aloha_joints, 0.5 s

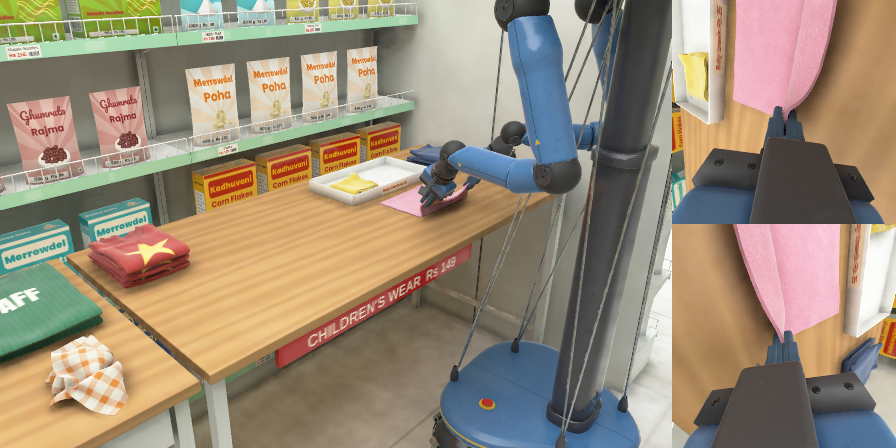R joints -38 -28 121 -20 -64 -47, 345 -93 855, 56 5 -83, 83 -3 56, 3. L joints -14 -30 120 10 -55 -86, 363 113 854, 53 -28 -80, -83 3 -56, 7. Torso joints 737. Base. Camera -519 1423 1454, 64 -66 -40, -72 -69 -1
[-0.239, -0.519, 2.097, 0.178, -0.961, -1.501, 0.07, -0.672, -0.496, 2.104, -0.348, -1.116, -0.813, 0.03, 0.737, 0.000, 0.000, 0.000]

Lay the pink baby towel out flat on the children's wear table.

[-0.263, -0.580, 2.082, 0.174, -0.896, -1.484, 0.08, -0.760, -0.540, 2.078, -0.389, -1.094, -0.696, 0.00, 0.737, 0.000, 0.000, 0.000]
